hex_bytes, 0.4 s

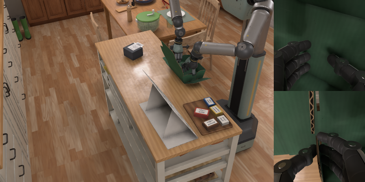R 203 1217 1840, -16 98 -12, 37 -6 -93, 0, tips 0 -10 144, 23 5 147, 0 5 146, -23 6 146. L 282 1231 1711, -20 93 31, 47 37 -80, 28, tips 0 23 144, 23 -23 147, 0 -23 147, -23 -23 147. Base. Camera 1259, -4 63 78, 100 7 0

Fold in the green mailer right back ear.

8657FB8897FE63E7E9FFA8008008008007F47EF800800800800800800800800800800800800A26800800800800800800800800800800800800800800800
